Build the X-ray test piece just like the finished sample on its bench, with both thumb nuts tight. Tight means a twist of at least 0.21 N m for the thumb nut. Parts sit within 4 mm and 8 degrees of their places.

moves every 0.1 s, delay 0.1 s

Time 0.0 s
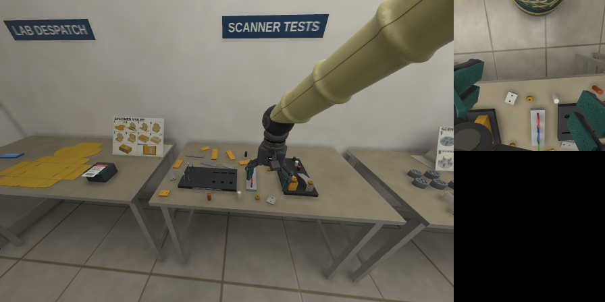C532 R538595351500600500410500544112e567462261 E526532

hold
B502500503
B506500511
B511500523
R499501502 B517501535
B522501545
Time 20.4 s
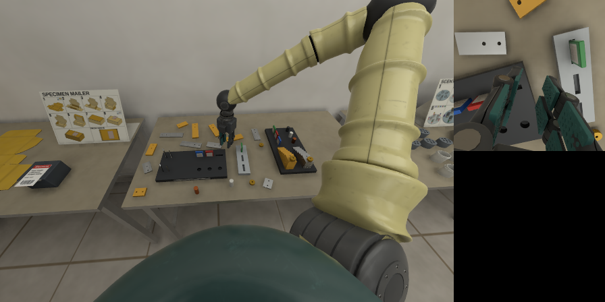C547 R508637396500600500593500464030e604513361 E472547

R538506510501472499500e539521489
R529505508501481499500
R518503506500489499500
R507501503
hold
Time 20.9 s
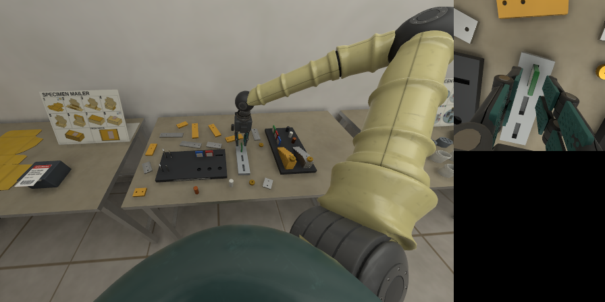C547 R524640400500600500600500501030e617520357 E472547

R499499499
hold
hold
hold
hold
hold
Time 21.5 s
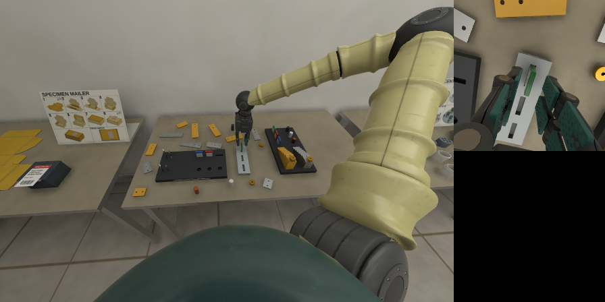C547 R524640400500600500600500502030e617520357 E472547

R499499500
hold
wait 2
R501511499
R502522498500499500500
R501525499
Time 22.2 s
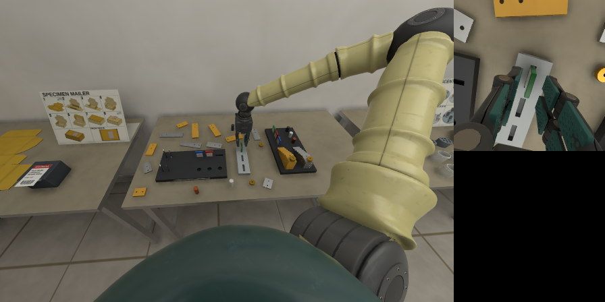C547 R524643400500600500600500502030e617521357 E472547

R500520500500500500470e497509507
R500510499e500508504
Re502502500
R500499499
R499498499
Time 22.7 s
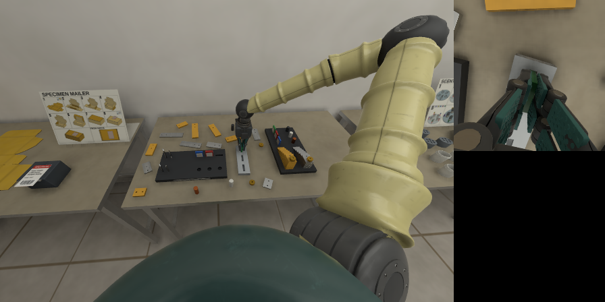C547 R525650400500600499600500502007e615524360 E472547

R500491500
R500484500500501500500
R498482499501505500500
R493486497500511500500
R485490495500519500500
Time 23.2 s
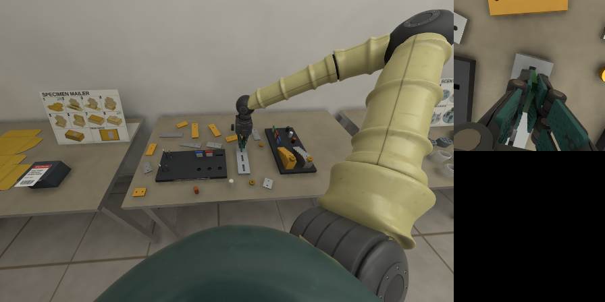C547 R523643400500600500600500494007e615520358 E472547

R479493493500525500500e480486505
R475495491500530500500e475485507
R474496490500534500500e471484507
R472496490500538500500e466482507
R472497489500539500500e465480505
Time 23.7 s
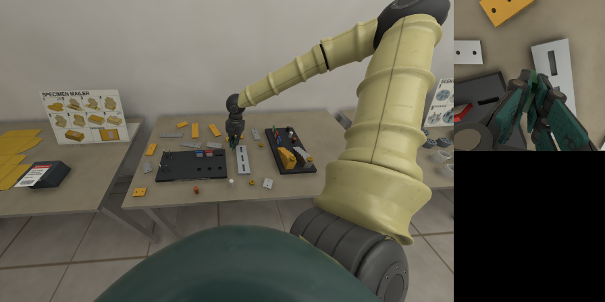C547 R512641396500600500584500446007e605513361 E472547

R472498489500539501500e464480504
R474498489500537501500e465482502
R475498490500533500500e466483502
R477499491500530500500
R481504493500526500500
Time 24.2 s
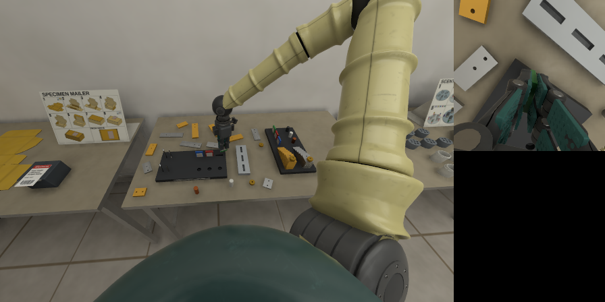C547 R498640391500600500532500405007e585503363 E472547

R486508494500522500500
R492509497500514501500
R497508499500506501500
R501505500
R501502500
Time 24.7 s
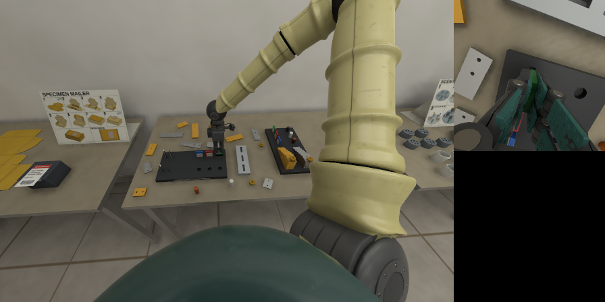C547 R493644389500600500505500400007e573500364 E472547

hold
hold
R499502500
R499504500e499504503
R499506500e499504503
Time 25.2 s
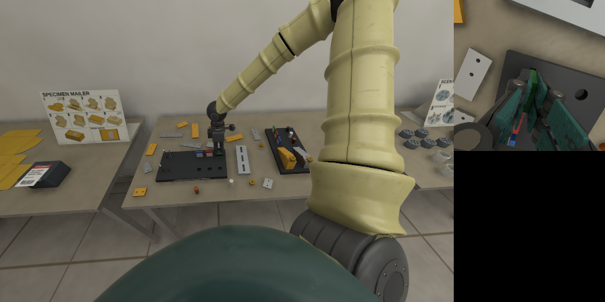C547 R493645389500600500505500400007e572500365 E472547

R500507500e497504503
Re498503502
R499501500
hold
hold
R500503499
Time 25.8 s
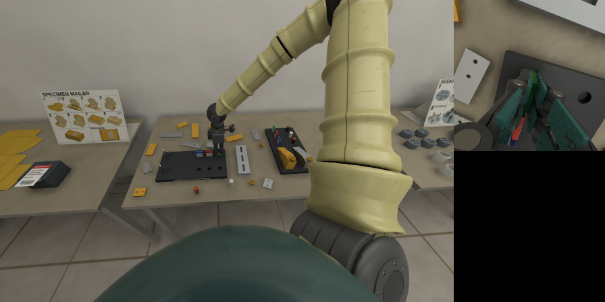C547 R493647389500600500505500400007e571501366 E472547

R500507499500500500515
hold
hold
hold
R500498500500500500520
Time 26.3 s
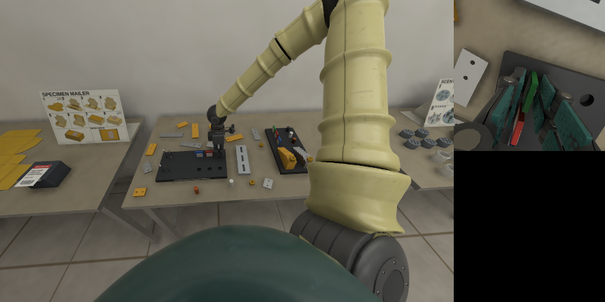C547 R493649389500600500505500400022e571502367 E472547

R500489500
R499477498
R496462492e515483484
R492454483e514479480
R486467469e499478482
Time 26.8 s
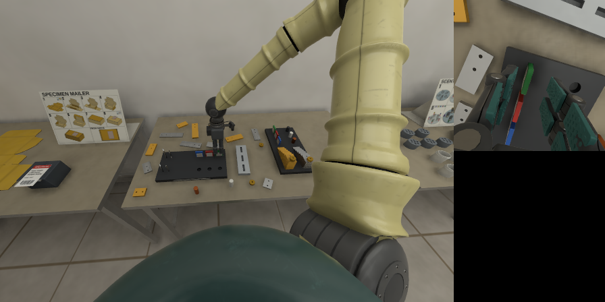C547 R492635386499600500505500400042e576495360 E472547

R481487456e480480488
R475505447e463483494
R473514443e450486496
R472518441e443488495
R472517441e439489492
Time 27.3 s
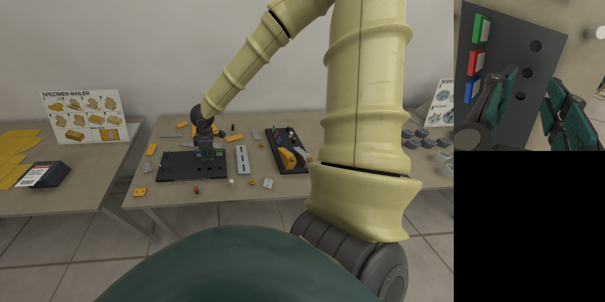C547 R479636359500600500505500400042e555485355 E472547

R474516444e439490490
R478514449e442492487
R484511462e456496489
R490508477e473499493
R496504490e489501498
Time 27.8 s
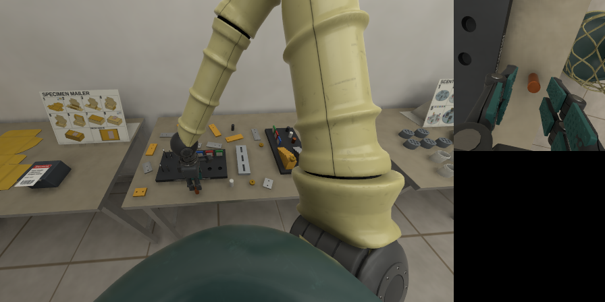C547 R469642337500600501505501400042e531481350 E472547

R499501497e498501501
R499500499e502501502
R499500499
R499501500
R500510500
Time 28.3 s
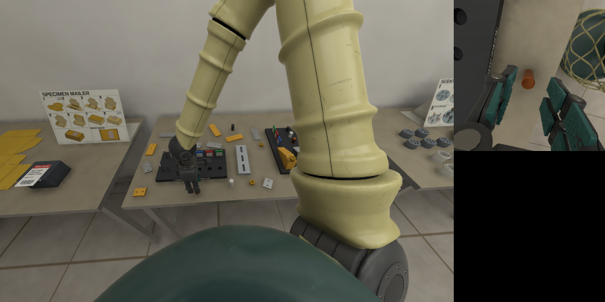C547 R468643335500600500505500400042e527482350 E472547

R500520500
R500522501
R500518501500500500466
R500510500
hold
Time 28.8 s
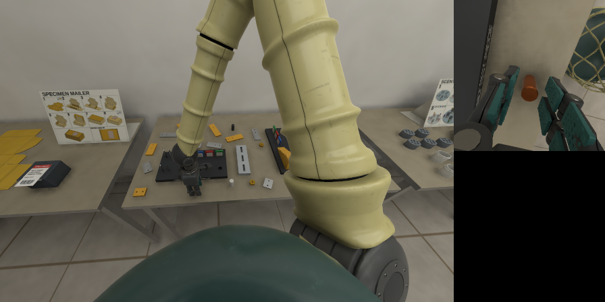C547 R468652336500600500505500400017e517485350 E472547

hold
R500499500
R500491502e514498503
R500482507e528496506
R500477523e543500512
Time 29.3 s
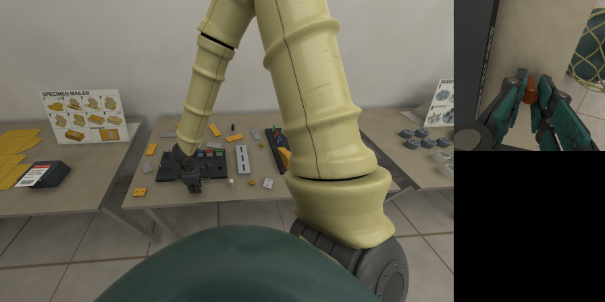C547 R468650336500600500505500400016e519485350 E472547

R499478540e551507518
R498483551e549514521
R499491554e537517519
R499500544e520516515
R499507530e506513511
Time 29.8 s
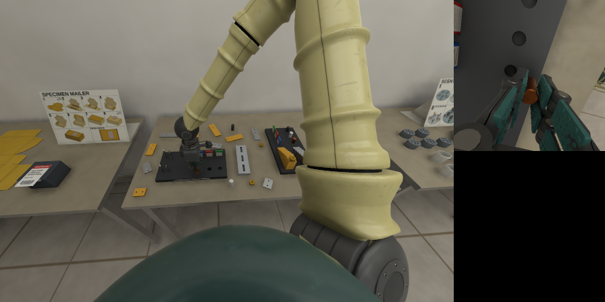C547 R468641359500600499505499400016e542489359 E472547

R499510515e496508506
R499509505e493505503
R500505499e494502501
R500501499e498500500
Re499500500
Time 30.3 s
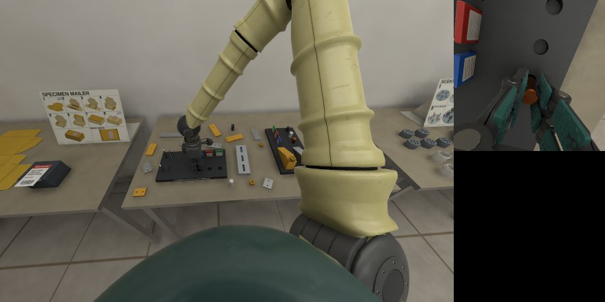C547 R468646365500600500505500400016e543494363 E472547

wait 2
R500500499
R500502499
R500505500
R499507500
R499505500
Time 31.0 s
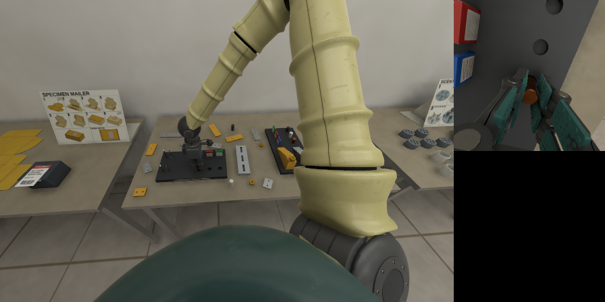C547 R468647365500600500505500400016e542494363 E472547

hold
hold
R499503499
R499506499500500500516
R499505499
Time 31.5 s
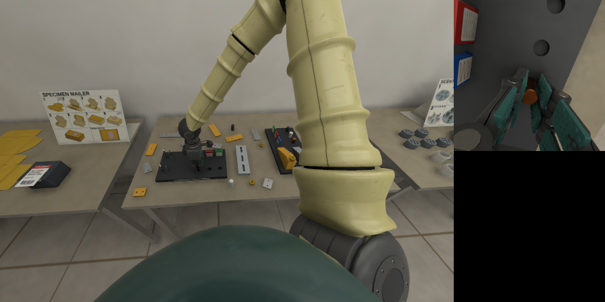C547 R468649365500600500505500400016e540495364 E472547

hold
hold
R501498500500500500510
R500490500
R500479501e517492495
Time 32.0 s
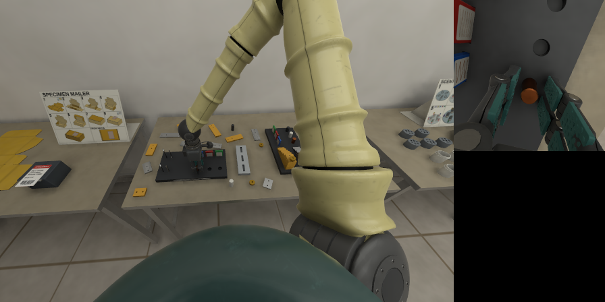C547 R468650365500600500505500400042e539496364 E472547

R503464506e532488492
R507455515e542487490
R513463528e544495495
R519480540e540506502
R525497549e536515508
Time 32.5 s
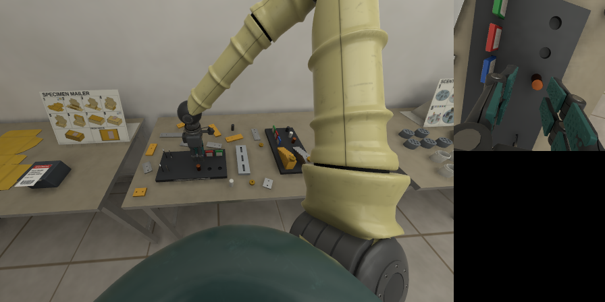C547 R471632372500600500506500400042e556491360 E472547

R529506554e532520511
R530508555e529520511
R530507555e526520510
R529508554e523521510
R529510554e520522510
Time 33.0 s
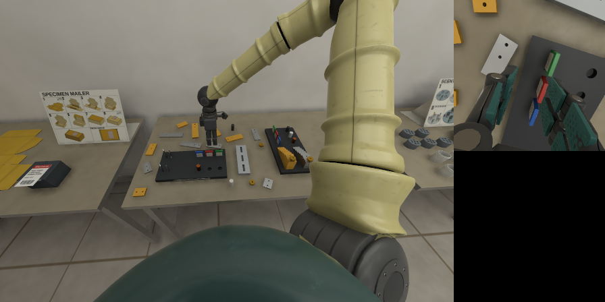C547 R486633399500600499505499400042e574501365 E472547

R529511555e517522509
R529510555e515522509
R528509555e512523510
R528509555e509523510
R527509551e506521509
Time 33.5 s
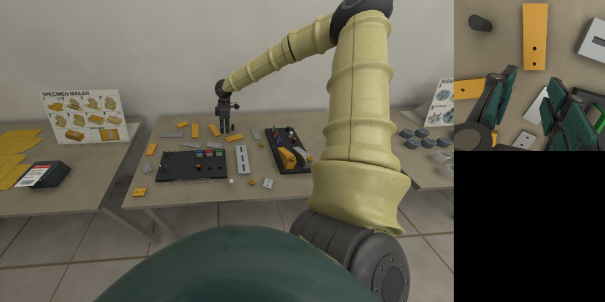C547 R504639431500600499505499400042e584517372 E472547

R524508545e504519508
R517505533
R510503520
R503501509
R500500502
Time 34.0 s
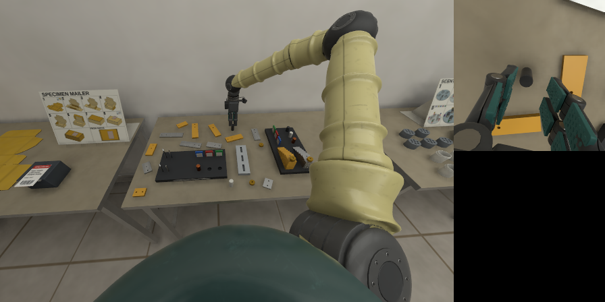C547 R514643449500600499505499400042e585523374 E472547

hold
hold
R500511499
R500522499
R500525499
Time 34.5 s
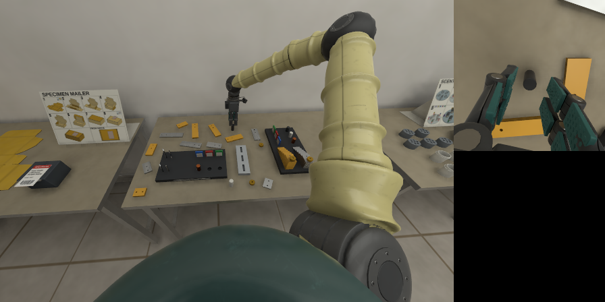C547 R514644450500600500505500400042e584524375 E472547

R499518500501500500466
R499509499
hold
hold
R500498499
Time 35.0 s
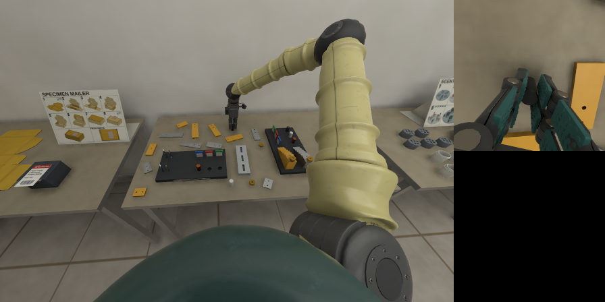C547 R514653449500600500505500400016e582527377 E472547

R500490498e506497497
R499478494e509491494
R495468478
R491465460
R487471446
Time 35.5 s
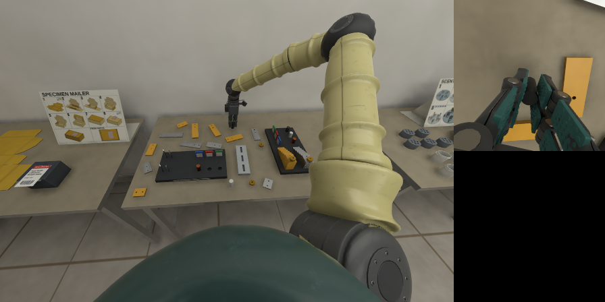C547 R513645445500600501505501400016e586522373 E472547

R484480439499500500500e509473482
R483490437e505478485
R483494436e500478486
R484494434e497477486
R484493432e494477486
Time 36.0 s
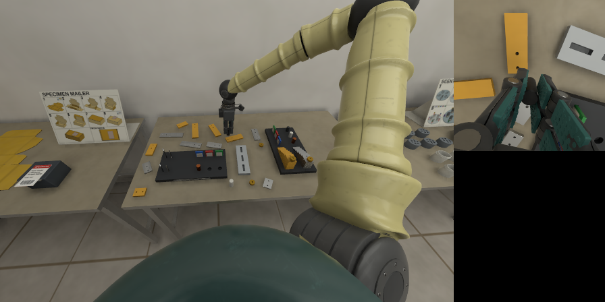C547 R505635414500600501505501400016e589507364 E472547

R485494433e491477487
R486496434e488478488
R486503436e481481492
R487512440e473486497
R490522455e471494504
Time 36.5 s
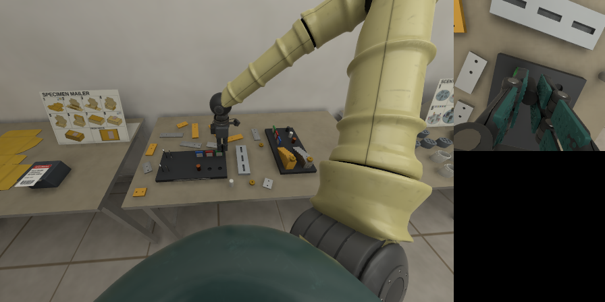C547 R497634380500600501505501400016e582494357 E472547

R494529472
R498525488
R500516496
R500507499
hold
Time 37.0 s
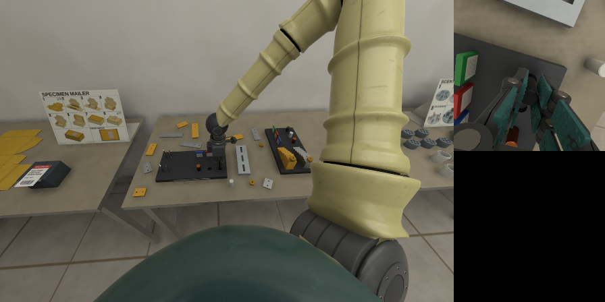C547 R494646366500600500505500400016e569494361 E472547

hold
hold
R500501500
R500503499
R500506500
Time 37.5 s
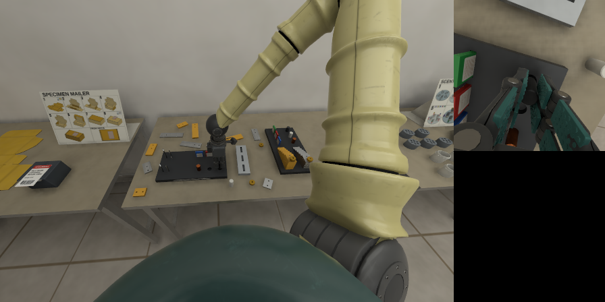C547 R494646366500600500505500400016e569494361 E472547

R500507500
R500505500
hold
hold
hold
R500503499
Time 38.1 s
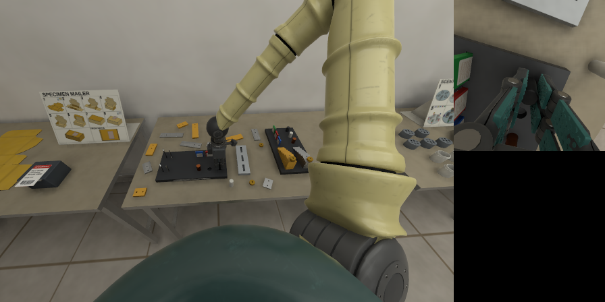C547 R494648367500600500505500400016e567495362 E472547

R500506499500500500516
hold
hold
hold
R500498500500500500523
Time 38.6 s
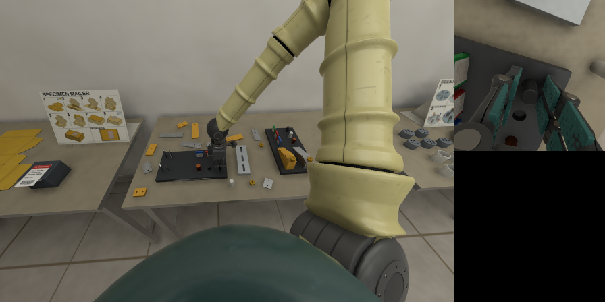C547 R495650366500600500505500400032e566496363 E472547

R500491500500501500500e510499497
R499480501500502500500
R498465505500507500500
R495456512500512500500e523484481
R488463524500518500500e512490488
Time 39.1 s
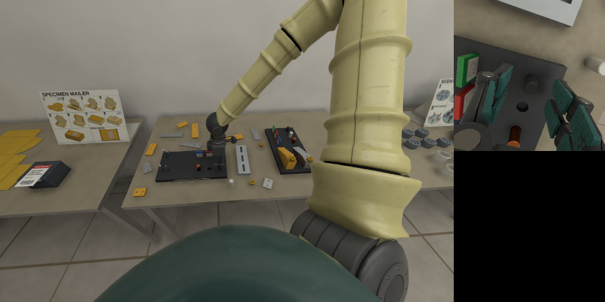C547 R494641367500600500501500400055e572492359 E472547

R483478535499522500500e494496498
R478495543499523499500e479503508
R475506546500522499500e471510515
R473511549501523500500e467514517
R472511552501524500500e464515517
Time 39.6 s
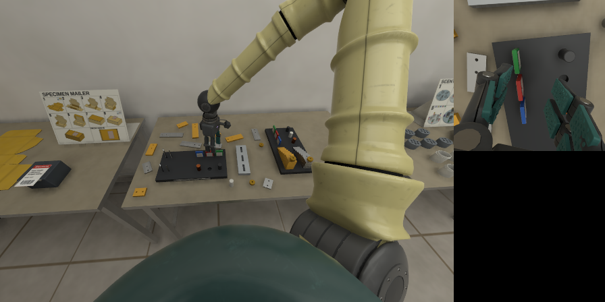C547 R485632386501600499463500407055e568492359 E472547

R471512555501526500500e463518517
R471512556501527501500
R472512555501526501500
R474512554501525500500
R474512554501525500500e464527516
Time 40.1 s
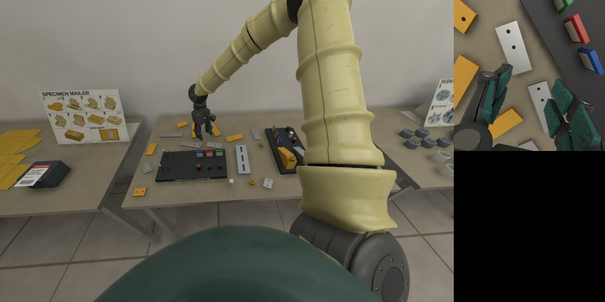C547 R471638415500600499425500434055e549502369 E472547

R473513554501524500500e466531516
R473513554501522500500e465534514
R473513554502520500500e464537513
R475511551502517501500
R479510546502513501500
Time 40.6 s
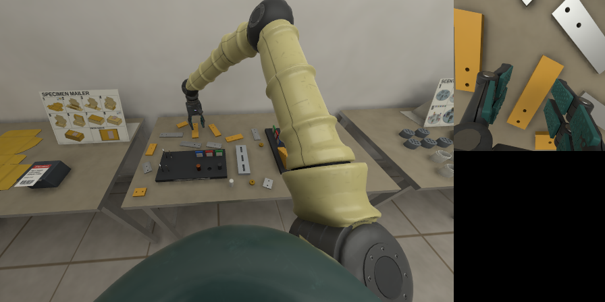C547 R457645444501600499404500471055e530519377 E472547

R485508534502508500500
R490506521501504500500
R496502510501502500500
hold
R500499500
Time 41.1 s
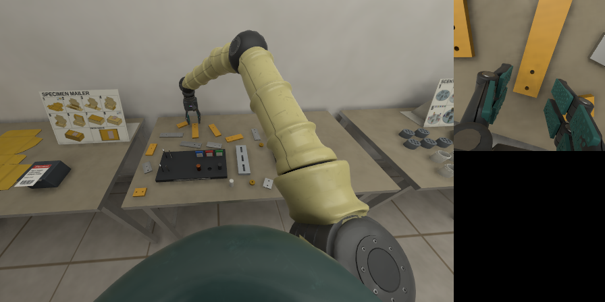C547 R450648460500600499401500485055e519533381 E472547

hold
R499501500
R500510499
R500520497
R500522497
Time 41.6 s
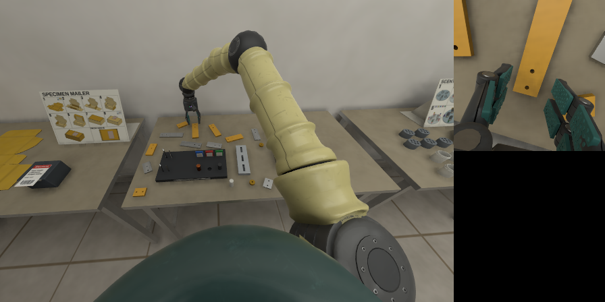C547 R450650460500600500401500485055e519534381 E472547

R499518498500500500473
R499509500
hold
hold
R500498499
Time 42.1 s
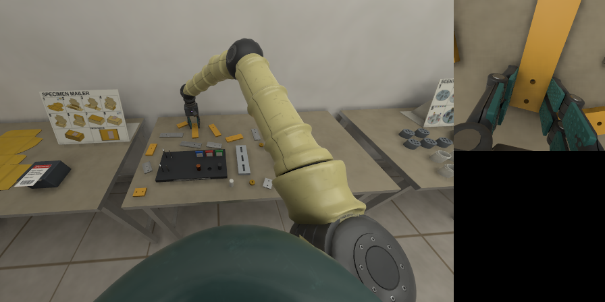C547 R450658459500600500401500485040e517538382 E472547

R500492498500498500500
R499484495500495500500e508489498
R495475483500488500500e511479496
R492472471500482500500
R490477466500482500500
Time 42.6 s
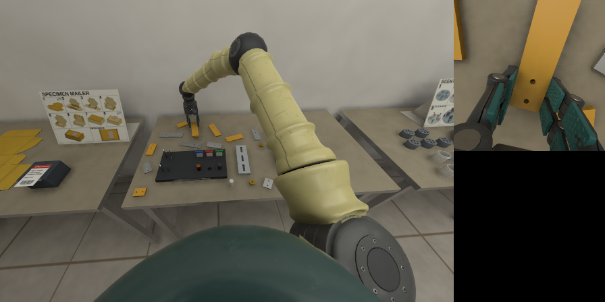C547 R449652456500600500403500476040e520533380 E472547

R489484466499483500500
R488488464499481500500
R487488459499477500500
R485485449499471500500e507479491
R482482442499466499500e508479491
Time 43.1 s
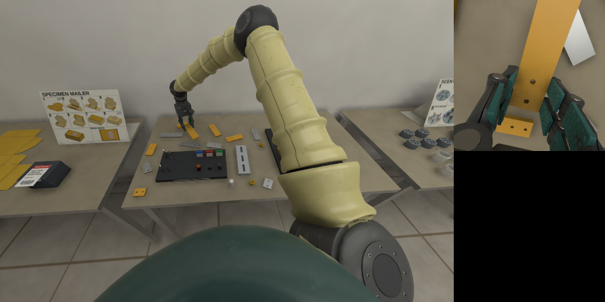C547 R443643437500600500418500443040e523519375 E472547

R480481440500464499500e505480490
R479483440499464500500
R479484441499466500500
R481484446499470500500
R485487454499476500500e498490494
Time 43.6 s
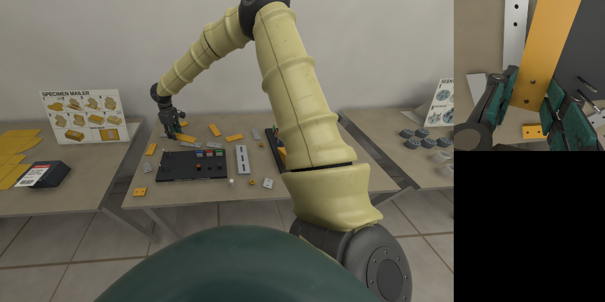C547 R432633406500600501469501405040e525508370 E472547

R488490462499482500500e498494496
R490497470499486500500e496498498
R492504475499489500500e493501499
R495508485500493500500e494503501
R498508494500497500500
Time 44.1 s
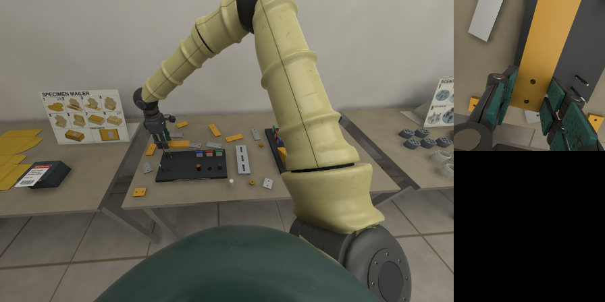C547 R425630387500600500502500400040e523504367 E472547

R500505500
hold
hold
hold
R501501499
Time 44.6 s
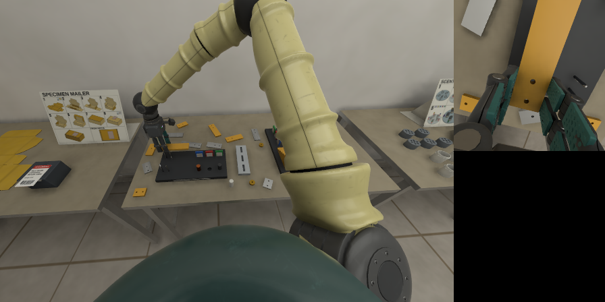C547 R425633385500600500505500400040e522506368 E472547

R502503499
R501505500
R500506500
R500505500
hold
